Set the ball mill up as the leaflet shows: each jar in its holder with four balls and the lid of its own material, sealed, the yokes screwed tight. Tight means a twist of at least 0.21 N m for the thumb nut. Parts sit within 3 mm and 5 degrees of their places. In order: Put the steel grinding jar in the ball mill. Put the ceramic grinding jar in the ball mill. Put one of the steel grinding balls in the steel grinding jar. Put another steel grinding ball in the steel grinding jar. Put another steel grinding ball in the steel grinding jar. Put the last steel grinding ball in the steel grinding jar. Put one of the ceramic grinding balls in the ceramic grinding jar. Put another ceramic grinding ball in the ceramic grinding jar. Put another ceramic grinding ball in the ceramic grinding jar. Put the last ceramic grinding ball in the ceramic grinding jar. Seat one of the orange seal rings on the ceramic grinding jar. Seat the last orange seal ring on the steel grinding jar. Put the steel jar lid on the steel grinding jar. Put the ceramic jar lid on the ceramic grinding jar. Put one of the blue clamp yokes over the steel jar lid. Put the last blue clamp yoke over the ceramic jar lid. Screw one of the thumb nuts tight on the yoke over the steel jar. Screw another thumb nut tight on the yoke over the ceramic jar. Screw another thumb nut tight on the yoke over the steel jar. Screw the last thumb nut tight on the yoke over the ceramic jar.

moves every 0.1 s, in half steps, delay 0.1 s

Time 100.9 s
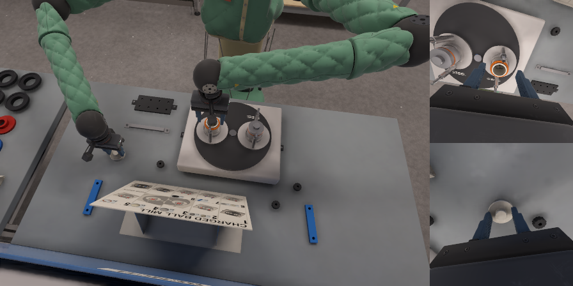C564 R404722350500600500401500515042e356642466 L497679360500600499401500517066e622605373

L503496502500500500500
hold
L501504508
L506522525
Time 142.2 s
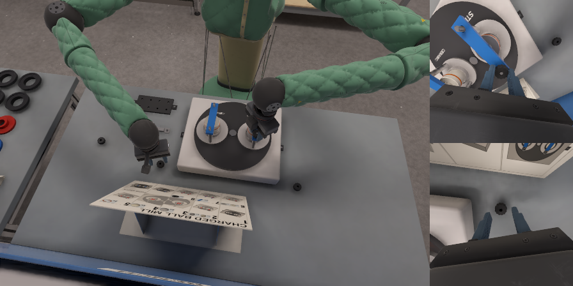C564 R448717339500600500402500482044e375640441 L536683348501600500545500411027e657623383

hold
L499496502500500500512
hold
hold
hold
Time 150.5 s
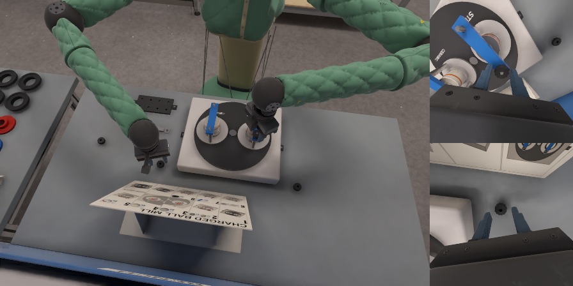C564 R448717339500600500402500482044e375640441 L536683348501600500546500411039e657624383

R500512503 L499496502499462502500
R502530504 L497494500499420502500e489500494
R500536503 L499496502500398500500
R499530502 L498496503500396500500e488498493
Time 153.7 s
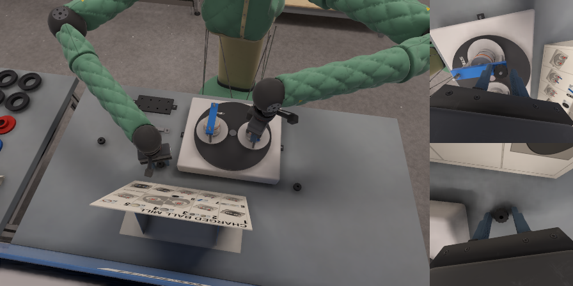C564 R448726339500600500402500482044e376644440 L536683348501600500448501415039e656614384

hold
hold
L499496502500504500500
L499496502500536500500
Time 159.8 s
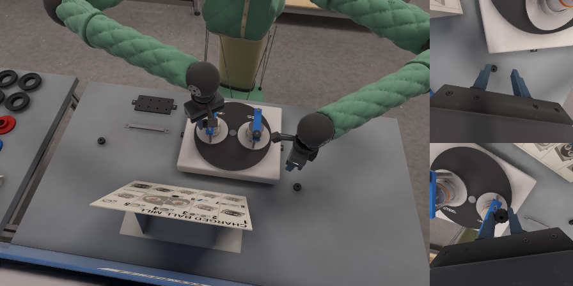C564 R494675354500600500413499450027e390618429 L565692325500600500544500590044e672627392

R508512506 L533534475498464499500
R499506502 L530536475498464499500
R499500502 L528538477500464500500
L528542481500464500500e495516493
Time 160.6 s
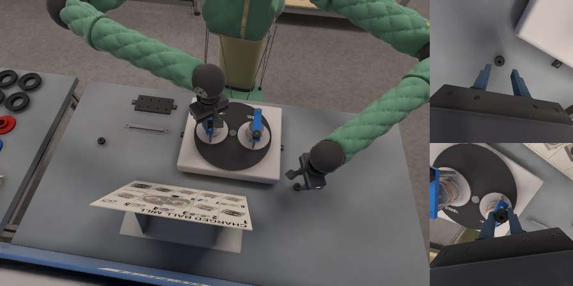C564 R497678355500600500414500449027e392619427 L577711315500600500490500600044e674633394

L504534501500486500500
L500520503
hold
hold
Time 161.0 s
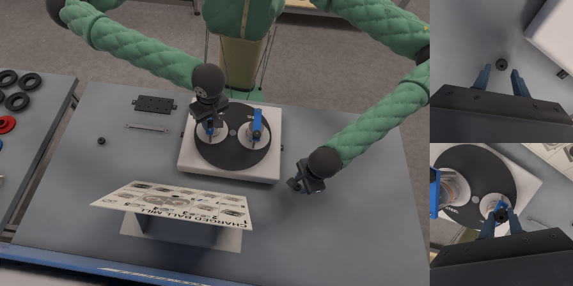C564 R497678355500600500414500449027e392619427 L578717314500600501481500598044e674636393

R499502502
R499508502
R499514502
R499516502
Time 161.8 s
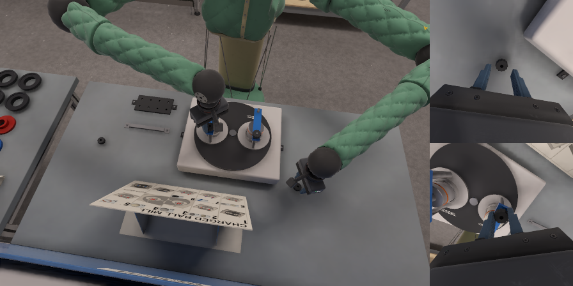C564 R497683355500600500414500449027e392622427 L578717314500600500481500598044e674636393

hold
R498498503500544500500
R498498503500586500500
R498498503500602500500e511494493
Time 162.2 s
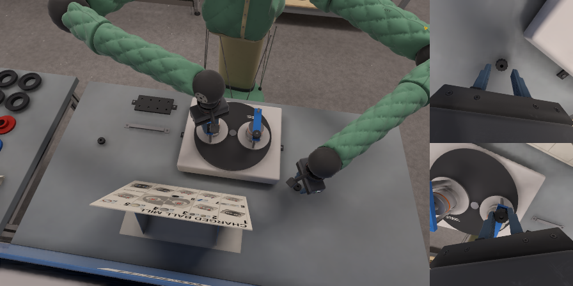C564 R497683355500600500405500470027e392622427 L578717314500600500481500598044e674636393

R498496503500604500500
R498496503500604500500
R498496503500604500500
R499496504500606500500e511494493
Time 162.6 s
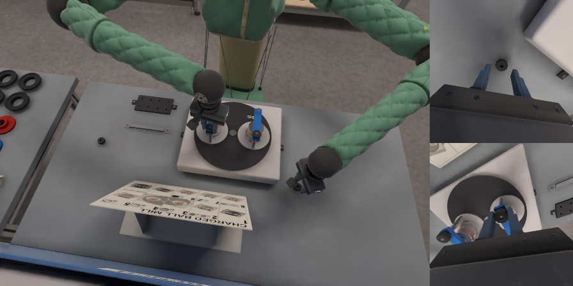C564 R497683355500600500411500545027e392619427 L578717314500600500481500598044e674636393

R499496504500602500500
R499496504500604500500
R499496504500604500500e511492493
R498496503498604499500
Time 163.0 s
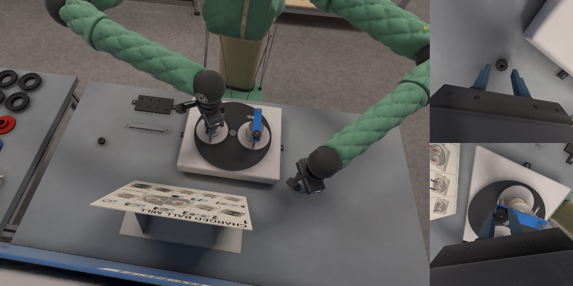C564 R497683355500600500469500595027e393617427 L578717314500600500481500598044e674636393

R499496502498602499500
R499496502500604500500e511492493
R499496502498602499500
R499496502498604499500
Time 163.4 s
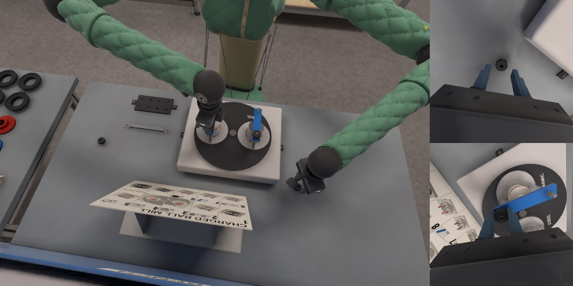C564 R497684355500600500545500589027e393613427 L578717314500600500481500598044e674636393

R499496502500602500500e512490494 L500498503
R499496502500606500500
R499496502500604500500
R499496502500604500500
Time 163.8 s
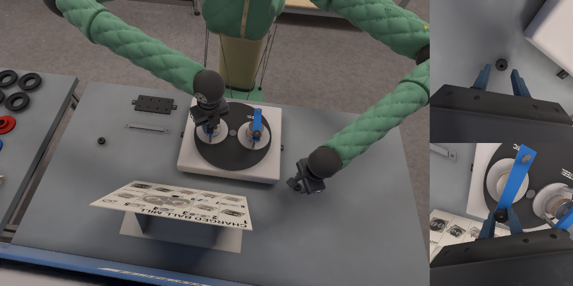C564 R497684355500600500595500533027e394609428 L578717314500600500481500598044e674636393

R499496502500604500500e515486494
R499496502500602500500
R499496502500606500500
R499496502500604500500
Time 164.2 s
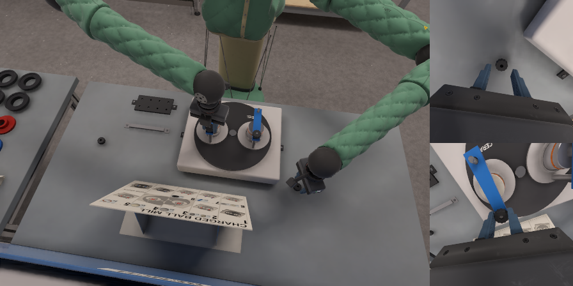C564 R497684355500600500590500456027e395605428 L578717314500600500481500598044e674636393

R499496502500602500500e516482492
R498496503500604500500
R498496503500604500500
R498496503500604500500
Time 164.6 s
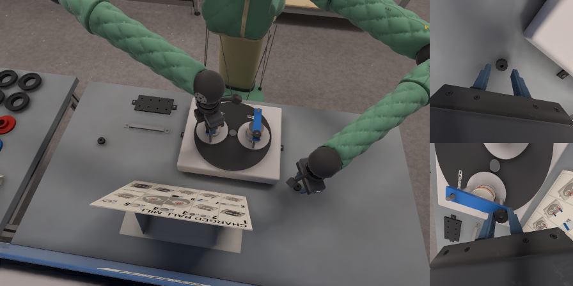C564 R497684355500600500533500406027e397600429 L578717314500600500481500598044e674636393

R498496503500596500500
R498496503500562500500
hold
hold
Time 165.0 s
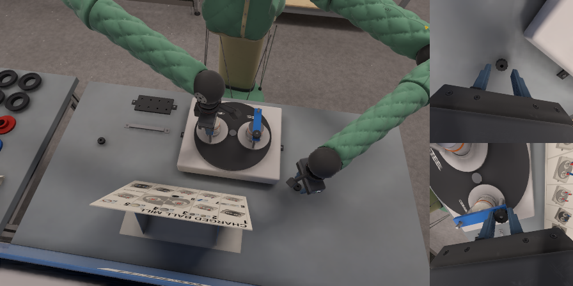C564 R497684355500600500478500403027e398596429 L578717314500600500481500598044e674636393

hold
R498496503500500500512
hold
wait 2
R499496502500476500500e510510490
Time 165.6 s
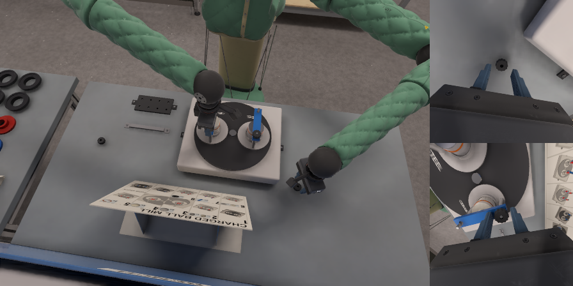C564 R497684355500600500477500403039e398596429 L578717314500600500481500598044e674636393

R499496502500432500500
R500498503499400502500
R498498503500392500500
R498496503500392500500
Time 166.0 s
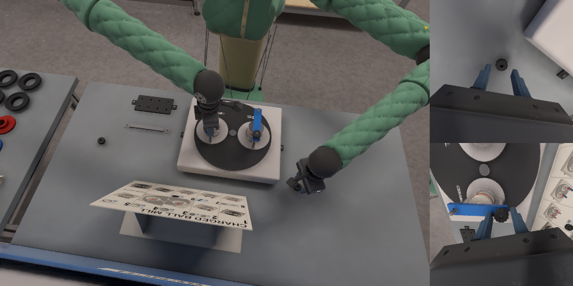C564 R497683355500600500521500402039e397598429 L578717314500600500481500598044e674636393

R500498503500390500500e501534488
R500498503500392500500
R500496503500390500500
R498498503498392499500e500530490
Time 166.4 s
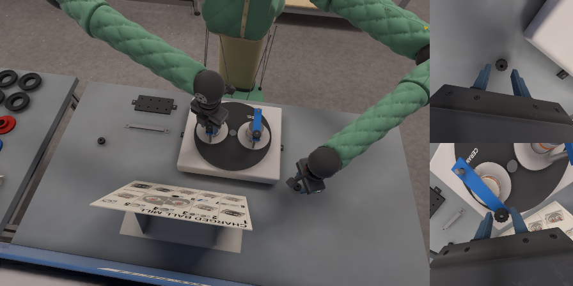C564 R497683355500600500586500449039e396604428 L578717314500600500481500598044e674636393

R498498503498390499500
R498498503500392500500
R500498503500392500500
R499496502500390500500e505526491
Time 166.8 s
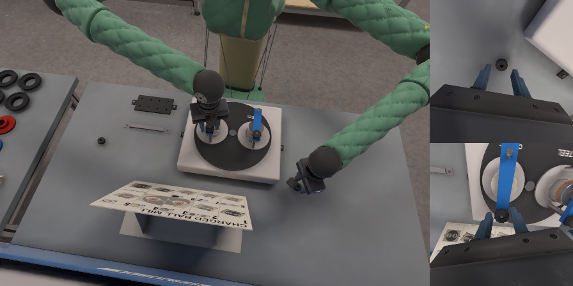C564 R496684355500600500596500527039e394609428 L578717314500600500481500598044e674636393

R498498503500392500500
R499496502500394500500
R500496503500392500500
R499498504500390500500e505522491
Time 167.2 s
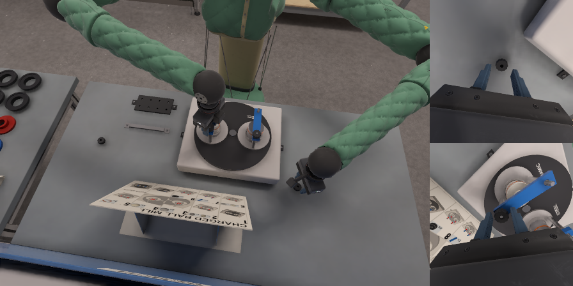C564 R497683355500600500546500589039e393613427 L578717314500600500481500598044e674636393

R498498503500390500500
R499496502498390499500
R500498503500390500500
R500498503500392500500e509520492
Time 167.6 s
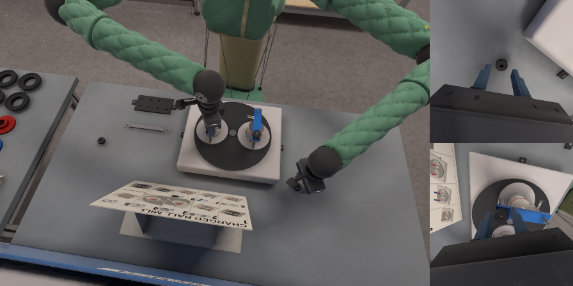C564 R497683355500600500466500594039e393617427 L578717314500600500481500598044e674636393

R499496502500392500500
R498496503500392500500
R499496504500390500500e507518491
R499498504500390500500
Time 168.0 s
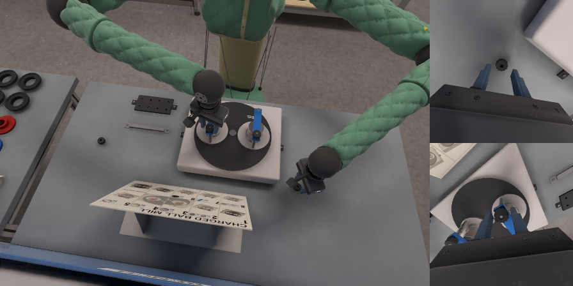C564 R497683355500600500408500539039e392620427 L578717314500600500481500598044e674636393

R499496502500392500500
R499498502500418500500
R499498502500460500500
hold
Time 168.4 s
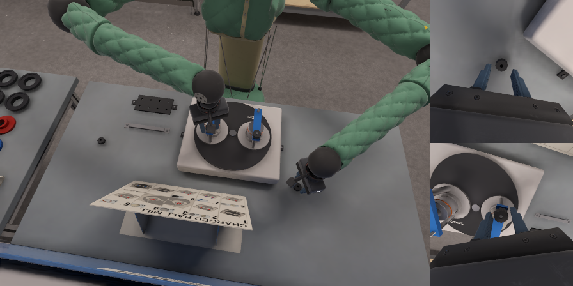C564 R496683355500600500406500466039e392622427 L578717314500600500481500598044e674636393

hold
R499496504500500500461
hold
hold
hold
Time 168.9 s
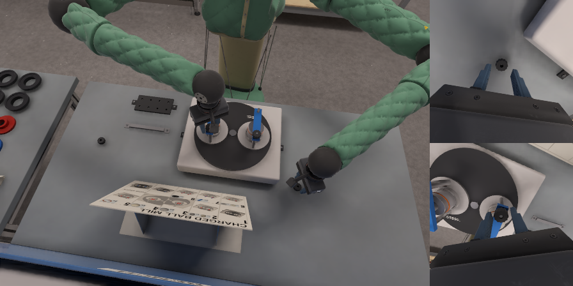C564 R497683355500600500408500461032e392622427 L578717314500600500481500598044e674636393

R499498502
hold
R499498502500508500500
R499498502500546500500e509498495
R499498502500586500500
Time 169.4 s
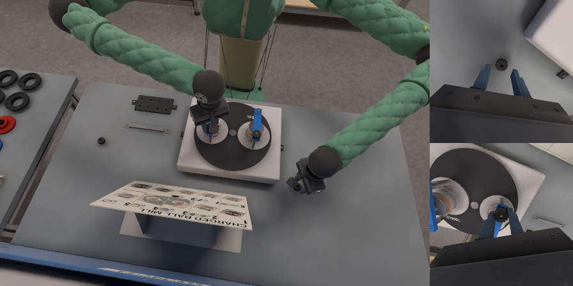C564 R497683355500600500407500463028e392622427 L578717314500600500481500598044e674636393

R499498502500604500500
R499498502497608500500
R499498502497608500500e508492493
R498498503500610500500
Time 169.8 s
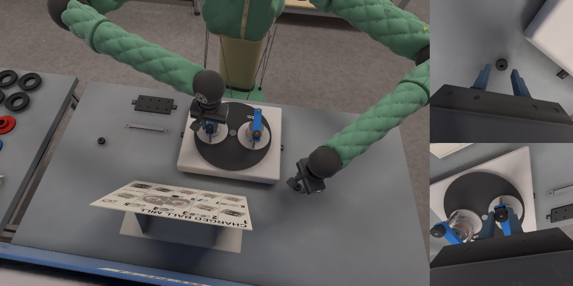C564 R497683355500600500406500534027e392620427 L578717314500600500481500598044e674637393

R498498503500610500500
R498498503500608500500e509494495
R498496503500610500500
R498496503500610500500
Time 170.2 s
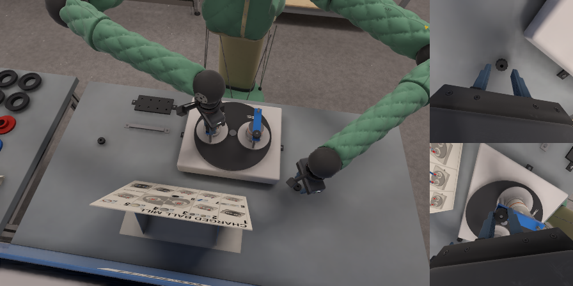C564 R497683355500600500460500592027e393617427 L578717314500600500481500598044e674636393

R498496503500610500500e512492494
R498496503500608500500
R498496503500608500500
R498496503500608500500
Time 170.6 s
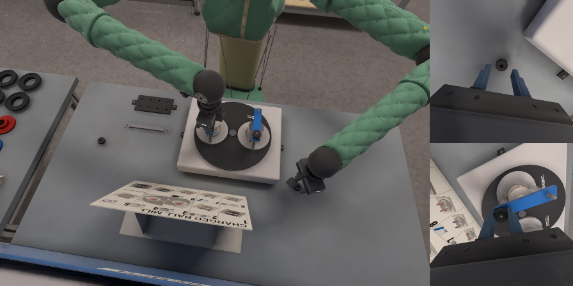C564 R497683355500600500541500591027e393613427 L578717314500600500481500598044e674636393

R498496503500610500500e513486493
R498496503500610500500
R498496503500610500500
R498496503500610500500
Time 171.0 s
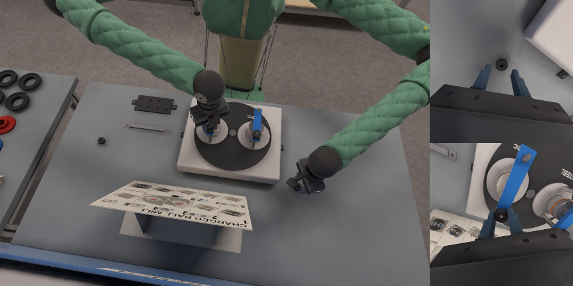C564 R497684355500600500595500532027e394609428 L578717314500600500481500598044e674636393

R498496503500608500500e515484494
R498496503500608500500
R498496503500606500500
R498496503500610500500
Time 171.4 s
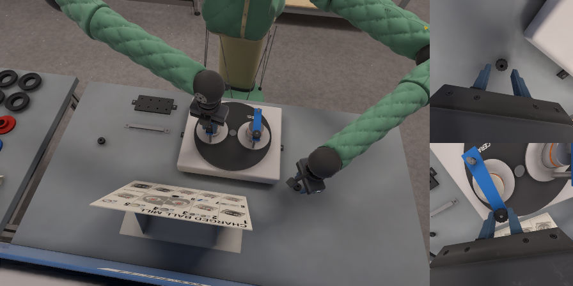C564 R497684355500600500588500453027e395605428 L578717314500600500481500598044e674636393

R498496503500608500500e519482492
R498496503500610500500
R498496503500610500500
R498496503500604500500
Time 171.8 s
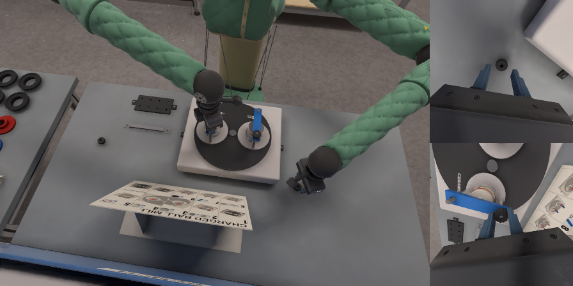C564 R497684355500600500526500404027e397599429 L578717314500600500481500598044e674636393

R498496503500562500500
R498496503500524500500
hold
hold
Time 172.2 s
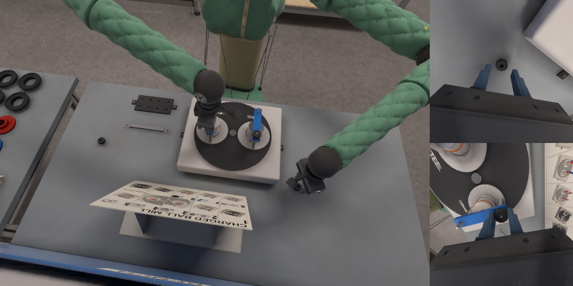C564 R497684355500600500477500403027e398596429 L578717314500600500481500598044e674636393

R498496503500498500512
hold
hold
R499496502500500500500
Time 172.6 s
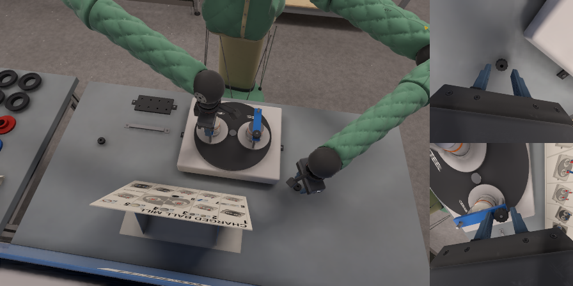C564 R496684355500600500477500403039e398596429 L578717314500600500481500598044e674636393

R500496503500492500500
R500496503500454500500e507518488
R499498502500414500500
R499498502500394500500
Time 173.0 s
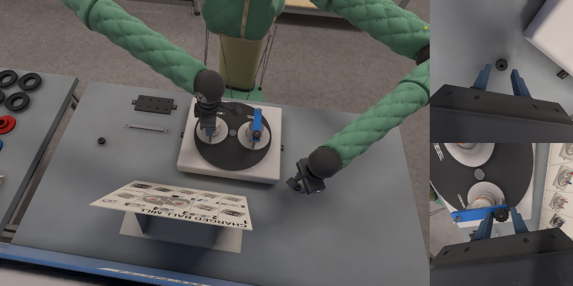C564 R497683355500600500501500400039e398597429 L578717314500600500481500598044e674636393

R498498503500392500500
R499496504500390500500e501532488
R499496504500392500500
R500496503498392499500
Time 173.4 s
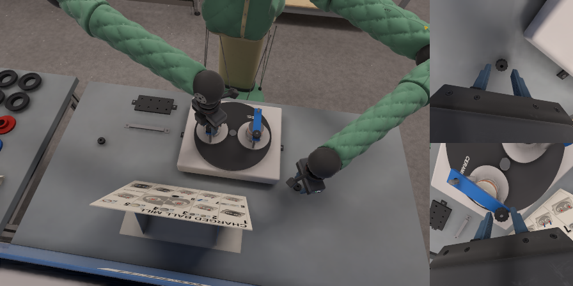C564 R496683355500600500573500432039e396602428 L578717314500600500481500598044e674636393

R499498502498392499500
R499498502500392500500e503528490
R498498503500394500500
R500496503500392500500
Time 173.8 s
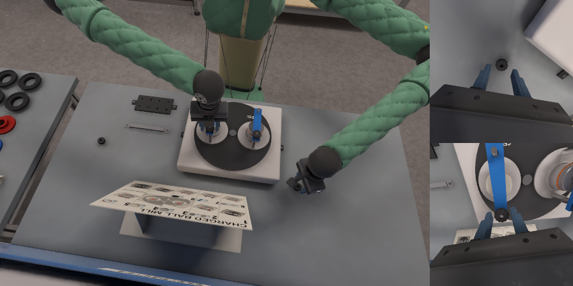C564 R497683355500600500600500507039e394608428 L578717314500600500481500598044e674636393

R499498504500392500500
R498498503498390499500e505524491
R498498503498390499500
R499496502500392500500
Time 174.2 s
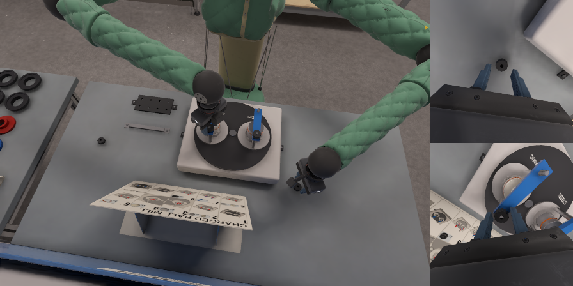C564 R496683355500600500563500578039e393612428 L578717314500600500481500598044e674636393

R500498503500392500500
R500498503500392500500e507522491
R499496502500392500500
R499496502500390500500
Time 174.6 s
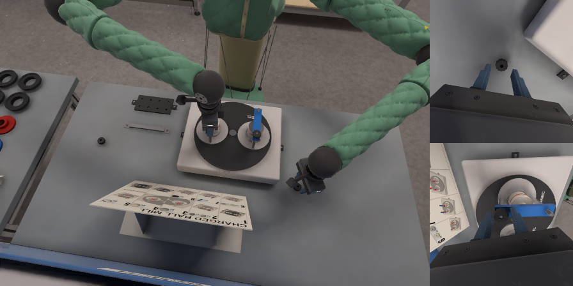C564 R497684355500600500486500599039e393615427 L578717314500600500481500598044e674636393

R498498503500392500500
R499498504500390500500e506520492
R499496504500390500500
R500496503500390500500
